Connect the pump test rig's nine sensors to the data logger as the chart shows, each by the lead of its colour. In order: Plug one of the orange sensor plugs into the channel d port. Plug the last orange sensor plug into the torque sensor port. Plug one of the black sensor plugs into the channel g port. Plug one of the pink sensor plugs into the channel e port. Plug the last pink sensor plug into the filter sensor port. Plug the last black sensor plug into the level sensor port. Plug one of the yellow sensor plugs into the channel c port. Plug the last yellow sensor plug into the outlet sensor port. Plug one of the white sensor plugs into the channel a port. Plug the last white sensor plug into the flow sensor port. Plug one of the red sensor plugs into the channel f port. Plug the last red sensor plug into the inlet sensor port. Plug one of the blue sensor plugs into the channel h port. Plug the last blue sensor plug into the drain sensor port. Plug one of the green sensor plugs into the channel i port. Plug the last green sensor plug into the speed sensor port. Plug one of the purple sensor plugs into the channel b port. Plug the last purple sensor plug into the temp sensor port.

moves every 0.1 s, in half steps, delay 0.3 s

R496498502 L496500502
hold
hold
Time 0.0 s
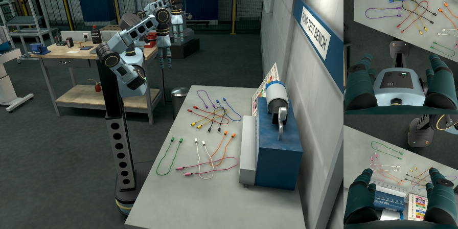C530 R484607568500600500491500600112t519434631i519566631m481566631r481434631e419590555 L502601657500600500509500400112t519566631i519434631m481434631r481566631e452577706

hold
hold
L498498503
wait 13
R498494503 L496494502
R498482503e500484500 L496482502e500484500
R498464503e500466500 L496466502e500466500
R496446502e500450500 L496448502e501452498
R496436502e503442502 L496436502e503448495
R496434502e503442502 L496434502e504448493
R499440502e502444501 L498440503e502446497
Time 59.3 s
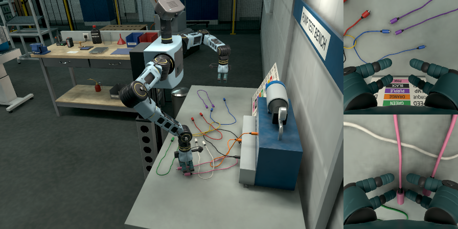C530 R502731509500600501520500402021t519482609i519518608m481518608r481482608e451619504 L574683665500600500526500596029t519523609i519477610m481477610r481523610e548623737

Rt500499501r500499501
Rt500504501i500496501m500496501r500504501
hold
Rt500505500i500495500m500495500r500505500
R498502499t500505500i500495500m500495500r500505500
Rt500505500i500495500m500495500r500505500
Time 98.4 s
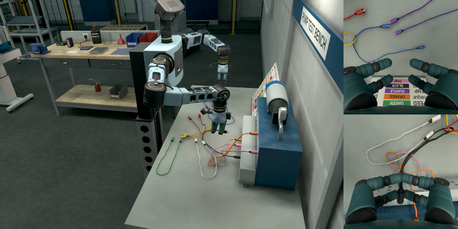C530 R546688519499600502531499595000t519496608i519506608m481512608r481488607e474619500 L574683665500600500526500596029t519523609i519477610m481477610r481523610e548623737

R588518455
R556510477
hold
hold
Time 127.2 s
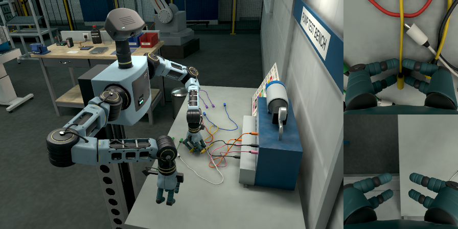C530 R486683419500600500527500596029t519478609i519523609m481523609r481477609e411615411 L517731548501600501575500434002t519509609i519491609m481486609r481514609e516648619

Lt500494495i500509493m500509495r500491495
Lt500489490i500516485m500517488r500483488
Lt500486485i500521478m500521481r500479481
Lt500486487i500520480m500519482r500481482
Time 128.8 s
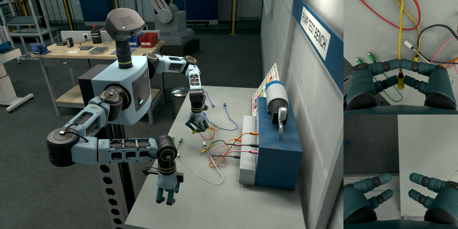C530 R486683419500600500527500596029t519478609i519523609m481523609r481477609e411615411 L522704555501600501575499434000t519505607i519495607m481489607r481512607e515635629

hold
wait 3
L511488509500486500500
L522476518500470500500
L533464527500450500500
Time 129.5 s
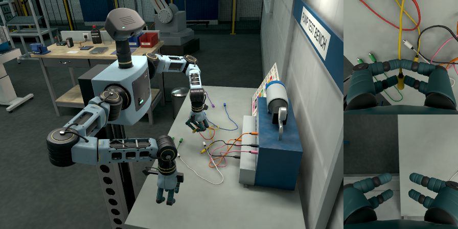C530 R486683419500600500527500596029t519478609i519523609m481523609r481477609e411615411 L522704555501600501575500434000t519505607i519495607m481489607r481512607e515635629

L539458533500434500500
L542458535500424500500
L542464535500418500500
L540472534500418500500m500518484
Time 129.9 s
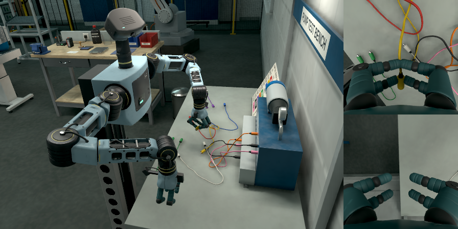C530 R486683419500600500527500596029t519478609i519523609m481523609r481477609e411615411 L527699558501600501588500453000t519505607i519495607m481489607r481512607e514632632

L541478529500418500500
L540488526500418500500
L538498525500418500500
L539510524500416500500
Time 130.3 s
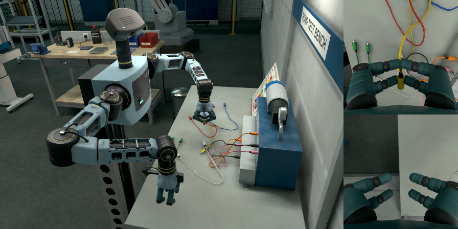C530 R486683419500600500527500596029t519478609i519523609m481523609r481477609e411615411 L534694564500600501600500498000t519505607i519495607m481489607r481512607e511630636

L537522520498416499500e500498500
L536532514498416499500e503506495
L533540511499418497500
L535546504501418498500
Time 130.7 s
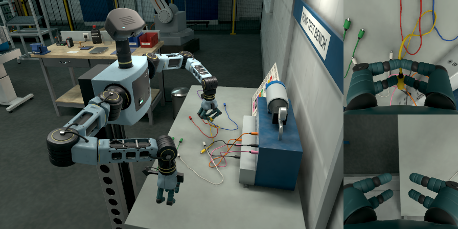C530 R486683419500600500527500596029t519478609i519523609m481523609r481477609e411615411 L540695567499600501590501544000t519505607i519495607m481489607r481512607e511630637

L538550502501418498500
L546558497500418500500
L556564492499422497500
L573578488499444497500
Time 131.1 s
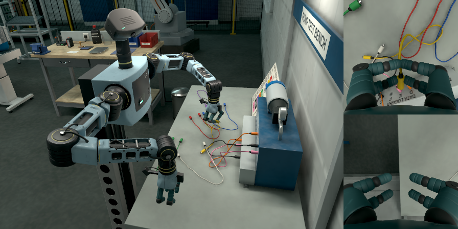C530 R486683419500600500527500596029t519478609i519523609m481523609r481477609e411615411 L546702568499600501560500580000t519505607i519495607m481489607r481512607e512633635

L587586483
L585580483
L569564486499498497500
L542538492
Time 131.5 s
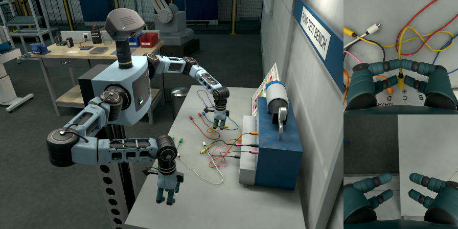C530 R486683419500600500527500596029t519478609i519523609m481523609r481477609e411615411 L558714567499600500528500596000t519505607i519495607m481489607r481512607e516639627

hold
L504504500
hold
hold
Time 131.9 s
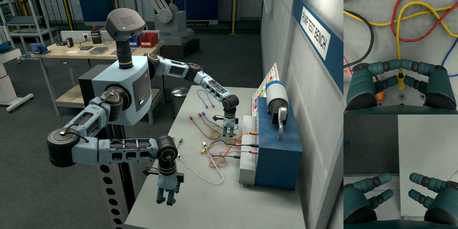C530 R486683419500600500527500596029t519478609i519523609m481523609r481477609e411615411 L567723565499600500527500596000t519505607i519495607m481489607r481512607e519643619

hold
hold
Lt500487488
hold
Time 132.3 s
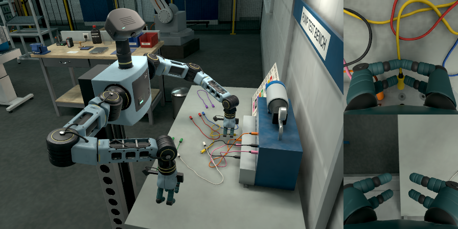C530 R486683419500600500527500596029t519478609i519523609m481523609r481477609e411615411 L567723565500600500527500596000t519506608i519494608m481489607r481512607e519643619

L506498501
L519496500
L530496497
L529498494
L524498496
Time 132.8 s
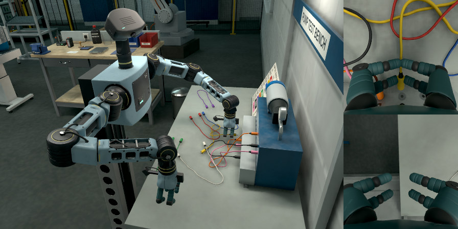C530 R486683419500600500527500596029t519478609i519523609m481523609r481477609e411615411 L568723565500600500527500596000t519506609i519494608m481489607r481512607e519643618

L519498495i500519481
L518498497e510494480
L521500496
L523498493
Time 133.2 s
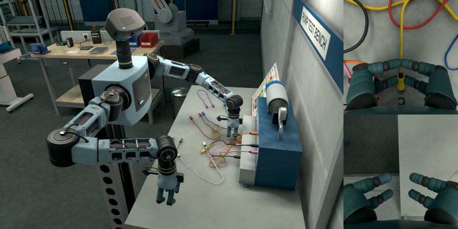C530 R486683419500600500527500596029t519478609i519523609m481523609r481477609e411615411 L573723564500600500527500596000t519506609i519494608m481489607r481512607e520643614

L527498493
L527498493
hold
L513498498
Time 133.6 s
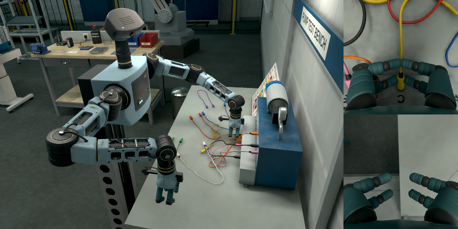C530 R485683419500600500527500596029t519478609i519523609m481523609r481477609e411615411 L575723563500600500527500596000t519506609i519494608m481489607r481512607e522643611

L502498501
L497498501
L497498501
hold
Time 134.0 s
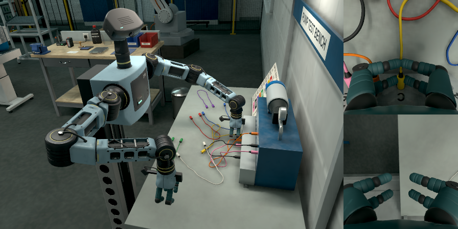C530 R485683419500600500527500596029t519478609i519523609m481523609r481477609e411615411 L575723563500600500527500596000t519506609i519494608m481489607r481512607e522643611

hold
hold
hold
hold
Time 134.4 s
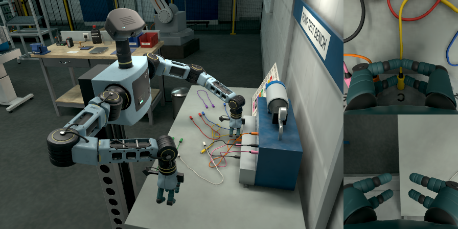C530 R486683419500600500527500596029t519478609i519523609m481523609r481477609e411615411 L575723563500600500527500596000t519506609i519494608m481489607r481512607e522643612

Lt500493492i500512488m500513490r500487489
Lt500506498i500497497m500500498r500499498
Lt500514500i500485500m500490502r500509501
Lt500516501i500482501m500488502r500510501
Li500482502m500488502r500511501
Li500492501m500494501r500505501
Li500498501m500499501
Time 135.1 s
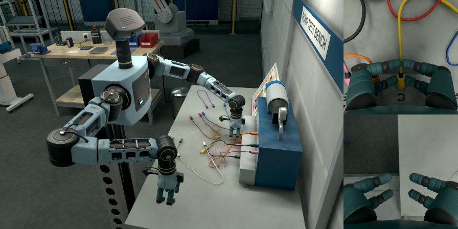C530 R486683419500600500527500596029t519478609i519523609m481523609r481477609e411615411 L575723563500600500527500596003t519511607i519491606m481486607r481515608e522643612

L496494502m500501500
L488472504i500501500r500499500
L476446509
L448422520500506500500
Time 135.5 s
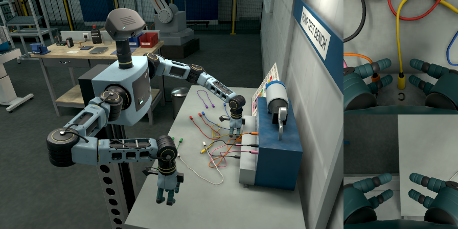C530 R486683419500600500527500596029t519478609i519523609m481523609r481477609e411615411 L575723563500600500527500596030t519523609i519476609m481477609r481523609e521643612

L422414528499516502500
L410424533499538502500
L413442529499560502500
L422462521501576503500
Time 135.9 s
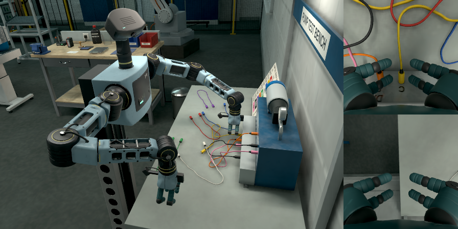C530 R486683419500600500527500596029t519478609i519523609m481523609r481477609e411615411 L571714565501600500529500596030t519523609i519477609m481477609r481523609e519638621

L431474510501582503500e482478534
L438484498501584503500e489482522
L442488491501584503500
L447492484502584501500
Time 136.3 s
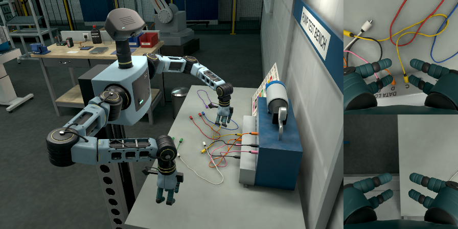C530 R486683419500600500527500596029t519478609i519523609m481523609r481477609e411615411 L558705568501600499553500585030t519523609i519477609m481477609r481523609e515635630

L450496482502584501500
L454498479500584500500
L456500476500584500500
L458500473500584500500
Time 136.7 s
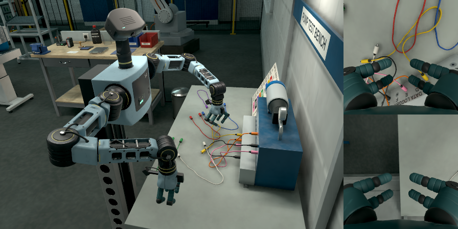C530 R486683419500600500527500596029t519478609i519523609m481523609r481477609e411615411 L548703567500600500589500546030t519523609i519477609m481477609r481523609e513632633

L457502467502584501500
L456502464502584501500
L455502462500584500500
L451502457500582500500e518502474
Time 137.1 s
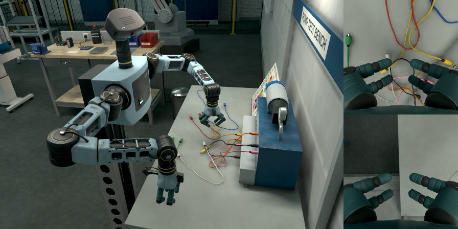C530 R486683419500600500527500596029t519478609i519523609m481523609r481477609e411615411 L541703562501600500600499500030t519523609i519477609m481477609r481523609e514633632

L446502454500582500500e521500468
L438506449500576500500
L429510443500568500500
L429516448499546502500
